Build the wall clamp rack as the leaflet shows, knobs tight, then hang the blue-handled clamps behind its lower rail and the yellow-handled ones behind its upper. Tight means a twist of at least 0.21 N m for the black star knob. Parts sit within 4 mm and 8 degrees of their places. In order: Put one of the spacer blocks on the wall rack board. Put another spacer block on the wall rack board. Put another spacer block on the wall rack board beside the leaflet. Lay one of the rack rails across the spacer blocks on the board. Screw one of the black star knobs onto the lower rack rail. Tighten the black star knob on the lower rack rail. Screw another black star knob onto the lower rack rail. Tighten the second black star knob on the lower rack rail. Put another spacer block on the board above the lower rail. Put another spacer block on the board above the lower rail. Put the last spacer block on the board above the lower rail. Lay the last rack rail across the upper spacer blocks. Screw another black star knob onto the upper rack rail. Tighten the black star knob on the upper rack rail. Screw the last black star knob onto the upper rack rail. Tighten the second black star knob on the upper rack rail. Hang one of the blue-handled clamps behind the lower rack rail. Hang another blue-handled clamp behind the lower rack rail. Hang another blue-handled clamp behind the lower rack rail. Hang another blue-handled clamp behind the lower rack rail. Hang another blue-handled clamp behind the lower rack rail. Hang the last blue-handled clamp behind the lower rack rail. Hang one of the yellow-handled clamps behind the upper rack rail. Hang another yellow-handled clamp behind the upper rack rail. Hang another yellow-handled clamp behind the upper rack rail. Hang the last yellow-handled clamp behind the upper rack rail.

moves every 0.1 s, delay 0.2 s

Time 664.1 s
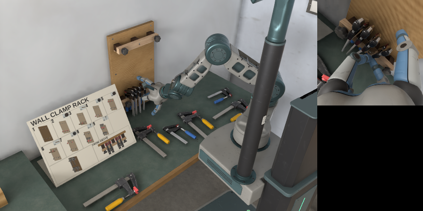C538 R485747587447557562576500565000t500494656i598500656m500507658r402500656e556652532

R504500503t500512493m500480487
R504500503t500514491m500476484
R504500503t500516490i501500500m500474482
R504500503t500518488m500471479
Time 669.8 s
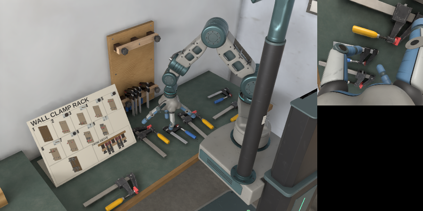C538 R512765557498600500481500598065t500458657i624500638m500542658r376500638e554641545

R500505499500499500500
R499505499500499500500
R499505499
R500505499
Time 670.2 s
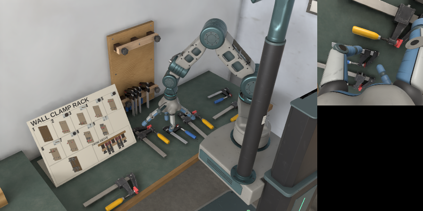C538 R512768557498600500478500598065t500458657i624500638m500542658r376500638e552643545

R500506500
R501506500
R500506500
R500506500
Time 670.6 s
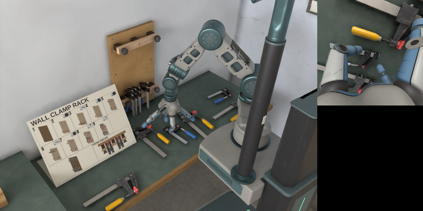C538 R512770557498600500478500598065t500458657i624500638m500542658r376500638e551644546

R500505500
R500505500
R500506500
R500506500
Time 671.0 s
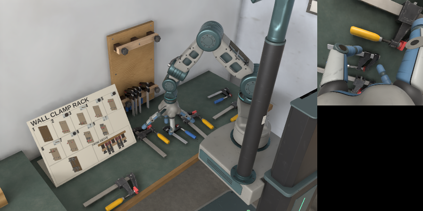C538 R512773557498600500478500598065t500458657i624500638m500542658r376500638e550646546

R500504500
R500503500
R500502500
R500502500
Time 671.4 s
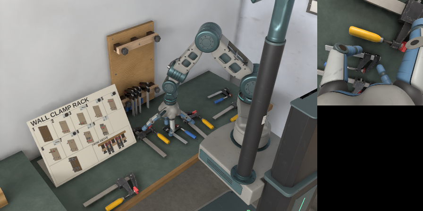C538 R512775557498600500478500598065t500458657i624500638m500542658r376500638e548647547

hold
R500501500
hold
hold
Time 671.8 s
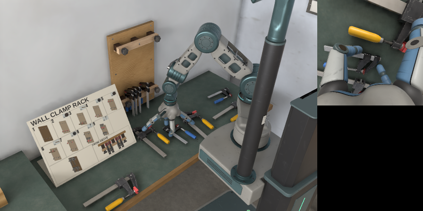C538 R512775557498600500478500598065t500458657i624500638m500542658r376500638e548647547

hold
hold
hold
R500501501500502500500
R501501502500504500500
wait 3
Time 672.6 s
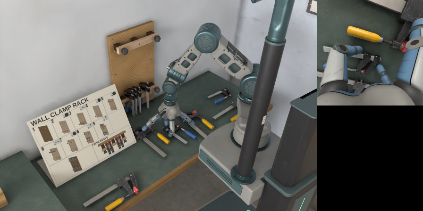C538 R512776557498600500482500598065t500458657i624500638m500542658r376500638e548647547

Rt500510500i502500498m500492500r498500497
Rt500512501m500493501
Rt500511500i502500498m500493500r498500498
Rt500508500m500492500
R500501500t500512498m500491499
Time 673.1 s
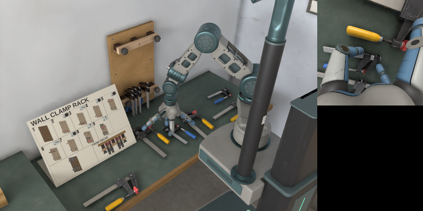C538 R512776557498600500482500598052t500466658i625500636m500537659r377500638e548647547

Rt500515497
Rt500518494
Rt500518492
Rt500515492
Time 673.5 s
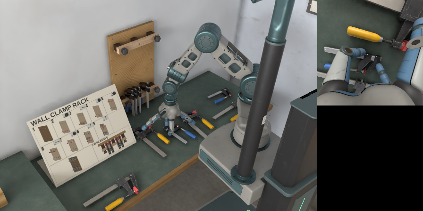C538 R512775557497600500482500598050t500471659i625500636m500540660r374500636e548647547

Rt500512493
hold
hold
R500501502500501499500
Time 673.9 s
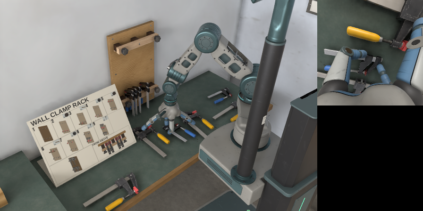C538 R512775557497600500482499598049t500475656i625500636m500543661r374500636e548647547

R499501503500502499500
R498501505499504500500
R497500507499506500500
R497500508500507500500
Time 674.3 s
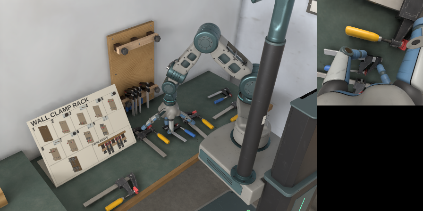C538 R512775558498600500485500599049t500475656i625500636m500543661r374500636e547648547

R496500508500507500500
R496500509500507500500
R496501510500507500500
R496501509500507500500
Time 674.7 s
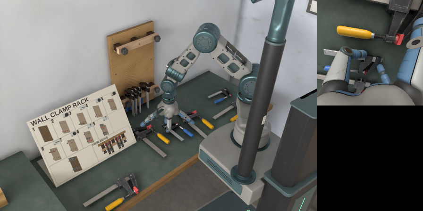C538 R510775562498600500495499600049t500475656i625500636m500543661r374500636e547648549

R497500507499506500500
R497500506499505500500
R497500505500504501500
hold
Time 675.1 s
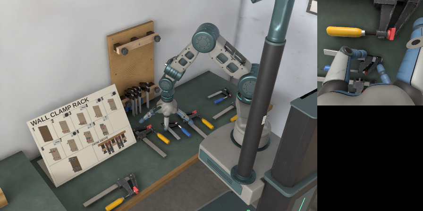C538 R509775565498600500505500600049t500475656i625500636m500543661r374500636e546649551

R500500500500500500500
hold
hold
Rt500497502m500489498
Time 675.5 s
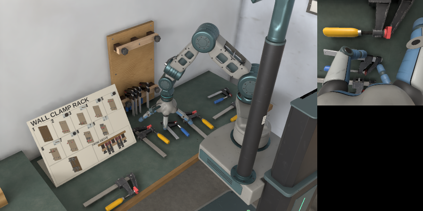C538 R508775565498600501506499600049t500475656i625500636m500544661r374500636e546649551

R500500501t500499500m500496499
R500500502499500498500m500501500
R500499503499499496500t500500499m500505500
R500499504500499494500t500497499m500507500
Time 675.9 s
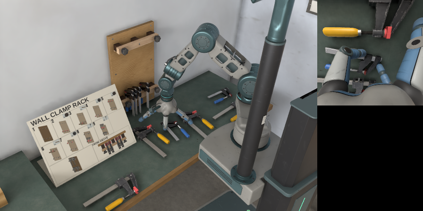C538 R509775566499600500506500600052t500472657i625500636m500543661r374500636e546649551

R500500504500499494500t500487500i499500501m500506498r501500501
R500501503500499496500t500485501m500499498r501500502e497506500
R501501502500499497500t500490501m500495497
R501500501t500497501i499500501m500494498
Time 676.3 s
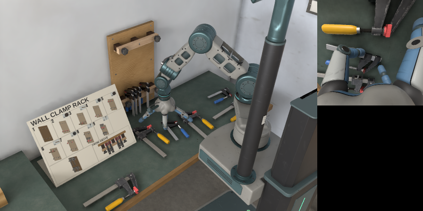C538 R509775567506600500504500600068t500462656i625500637m500548660r374500636e543651552

Rr501500501
Rm500497499
hold
Rm500499500
hold
